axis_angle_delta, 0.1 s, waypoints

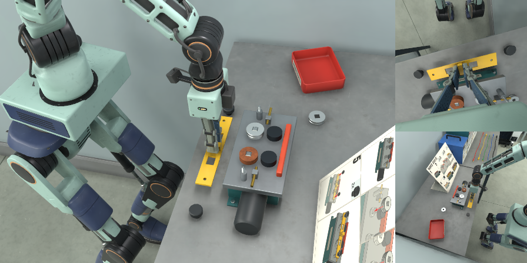R 439 -14 69, 0 -1 -100, -17 98 -1, 13. Camera 772 -605 862, -36 57 -74, 89 44 -10

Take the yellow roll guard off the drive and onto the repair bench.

position: -0.4 -0.1 -3.5; rotation: -0.01 0.94 0.34 0.1; gripper: 0.0
